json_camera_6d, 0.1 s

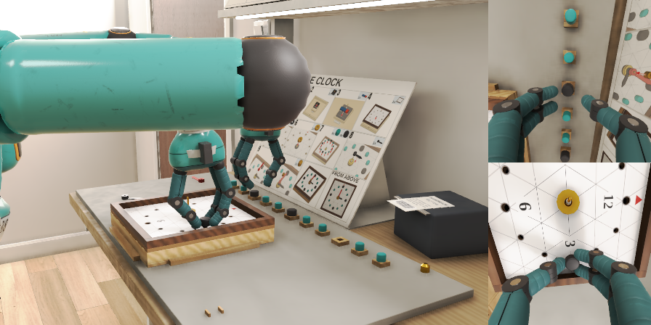R -66 91 845, 7 96 26, 89 -18 43, 10, tips 0 -13 145, 12 14 146, -12 13 146. L 29 37 1108, -6 98 19, 89 -4 46, 30, tips 0 24 146, 12 -23 146, -12 -23 146. Base. Camera 337, -1 -97 -22
{"right": {"position": [-0.066, 0.091, 0.845], "rotation": [-0.460, -0.198, 0.865, 0.885, -0.178, 0.430], "gripper": 0.010, "thumb": [0.000, -0.013, 0.145], "index": [0.012, 0.014, 0.146], "middle": [-0.012, 0.013, 0.146]}, "left": {"position": [0.029, 0.037, 1.108], "rotation": [-0.460, -0.192, 0.867, 0.886, -0.038, 0.462], "gripper": 0.030, "thumb": [0.000, 0.024, 0.146], "index": [0.012, -0.023, 0.146], "middle": [-0.012, -0.023, 0.146]}, "base": [0.000, 0.000, 0.000]}

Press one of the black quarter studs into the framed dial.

{"right": {"position": [-0.066, 0.094, 0.847], "rotation": [-0.460, -0.198, 0.866, 0.885, -0.177, 0.430], "gripper": 0.000, "thumb": [0.000, -0.008, 0.143], "index": [0.012, 0.009, 0.144], "middle": [-0.012, 0.011, 0.145]}, "left": {"position": [0.029, 0.037, 1.108], "rotation": [-0.460, -0.191, 0.867, 0.886, -0.038, 0.462], "gripper": 0.031, "thumb": [0.000, 0.024, 0.146], "index": [0.012, -0.023, 0.146], "middle": [-0.012, -0.023, 0.146]}, "base": [0.000, 0.000, 0.000]}
